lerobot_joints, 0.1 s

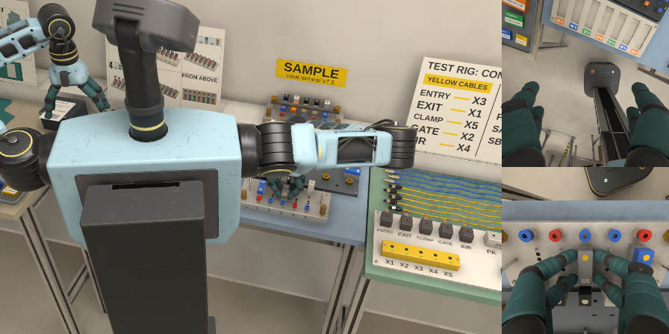R joints 35 84 -64 123 -111 69 151, 339 -339 48, 0 0 -100, 33 94 0, 19, tips 19 -18 130, 19 18 131, -19 18 131, -19 -18 130. L joints 104 60 -78 124 -70 106 -23, 362 203 341, 0 0 -100, 0 -100 0, 112, tips 19 66 131, 19 -66 131, -19 -66 131, -19 66 131. Torso joints 798. Base. Camera -620 -89 992, 75 -11 -66, -11 -99 4
{"right_j1.pos": 34.6, "right_j2.pos": 83.9, "right_j3.pos": -63.6, "right_j4.pos": 123.4, "right_j5.pos": -111.4, "right_j6.pos": 69.4, "right_j7.pos": 151.5, "right_grip.pos": 17, "right_thumb_x.pos": 18.6, "right_thumb_y.pos": -17.5, "right_thumb_z.pos": 130.5, "right_index_x.pos": 18.6, "right_index_y.pos": 17.7, "right_index_z.pos": 130.7, "right_middle_x.pos": -18.6, "right_middle_y.pos": 17.8, "right_middle_z.pos": 130.8, "right_ring_x.pos": -18.6, "right_ring_y.pos": -17.8, "right_ring_z.pos": 130.5, "left_j1.pos": 104.1, "left_j2.pos": 60.4, "left_j3.pos": -77.6, "left_j4.pos": 124.1, "left_j5.pos": -69.8, "left_j6.pos": 106.1, "left_j7.pos": -22.7, "left_grip.pos": 100, "left_thumb_x.pos": 18.6, "left_thumb_y.pos": 66.1, "left_thumb_z.pos": 131.0, "left_index_x.pos": 18.6, "left_index_y.pos": -66.1, "left_index_z.pos": 131.0, "left_middle_x.pos": -18.6, "left_middle_y.pos": -66.1, "left_middle_z.pos": 131.0, "left_ring_x.pos": -18.6, "left_ring_y.pos": 66.1, "left_ring_z.pos": 131.0, "t1.pos": 797.5, "forward.pos": 0.0, "left.pos": 0.0, "turn_left.pos": 0.0}

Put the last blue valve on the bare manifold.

{"right_j1.pos": 34.8, "right_j2.pos": 84.2, "right_j3.pos": -63.4, "right_j4.pos": 123.7, "right_j5.pos": -111.0, "right_j6.pos": 69.7, "right_j7.pos": 151.4, "right_grip.pos": 18, "right_thumb_x.pos": 18.6, "right_thumb_y.pos": -18.5, "right_thumb_z.pos": 130.5, "right_index_x.pos": 18.6, "right_index_y.pos": 18.7, "right_index_z.pos": 130.7, "right_middle_x.pos": -18.6, "right_middle_y.pos": 18.8, "right_middle_z.pos": 130.8, "right_ring_x.pos": -18.6, "right_ring_y.pos": -18.0, "right_ring_z.pos": 130.4, "left_j1.pos": 104.1, "left_j2.pos": 60.4, "left_j3.pos": -77.6, "left_j4.pos": 124.1, "left_j5.pos": -69.9, "left_j6.pos": 106.1, "left_j7.pos": -22.7, "left_grip.pos": 100, "left_thumb_x.pos": 18.6, "left_thumb_y.pos": 66.1, "left_thumb_z.pos": 131.0, "left_index_x.pos": 18.6, "left_index_y.pos": -66.1, "left_index_z.pos": 131.0, "left_middle_x.pos": -18.6, "left_middle_y.pos": -66.1, "left_middle_z.pos": 131.0, "left_ring_x.pos": -18.6, "left_ring_y.pos": 66.1, "left_ring_z.pos": 131.0, "t1.pos": 797.6, "forward.pos": 0.0, "left.pos": 0.0, "turn_left.pos": 0.0}
